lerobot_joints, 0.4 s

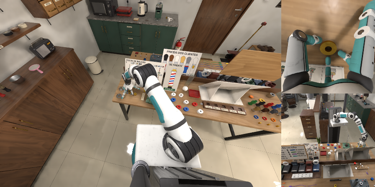R joints -32 64 74 1 42 -5, 600 336 12, 0 0 -100, 81 59 0, 62, tips 0 -39 141, 109 -36 132, 23 31 141, -23 32 141, -109 -36 133. Torso joints 755. Base. Camera 13 192 888, 54 2 -84, 3 -100 0
{"j1.pos": -31.7, "j2.pos": 64.2, "j3.pos": 73.9, "j4.pos": 0.5, "j5.pos": 41.7, "j6.pos": -4.7, "grip.pos": 39, "thumb_x.pos": 0.0, "thumb_y.pos": -38.8, "thumb_z.pos": 140.8, "index_x.pos": 109.5, "index_y.pos": -35.6, "index_z.pos": 132.3, "middle_x.pos": 23.2, "middle_y.pos": 31.4, "middle_z.pos": 140.7, "ring_x.pos": -22.8, "ring_y.pos": 31.7, "ring_z.pos": 140.6, "little_x.pos": -108.7, "little_y.pos": -35.8, "little_z.pos": 132.9, "t1.pos": 755.0, "forward.pos": 0.0, "left.pos": 0.0, "turn_left.pos": 0.0}

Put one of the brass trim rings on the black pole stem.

{"j1.pos": -31.7, "j2.pos": 65.6, "j3.pos": 73.1, "j4.pos": 0.5, "j5.pos": 41.0, "j6.pos": -4.7, "grip.pos": 31, "thumb_x.pos": 0.0, "thumb_y.pos": -29.7, "thumb_z.pos": 136.2, "index_x.pos": 107.7, "index_y.pos": -35.2, "index_z.pos": 133.6, "middle_x.pos": 18.3, "middle_y.pos": 24.9, "middle_z.pos": 137.5, "ring_x.pos": -18.0, "ring_y.pos": 25.0, "ring_z.pos": 137.4, "little_x.pos": -110.2, "little_y.pos": -35.3, "little_z.pos": 131.8, "t1.pos": 754.9, "forward.pos": 0.0, "left.pos": 0.0, "turn_left.pos": 0.0}
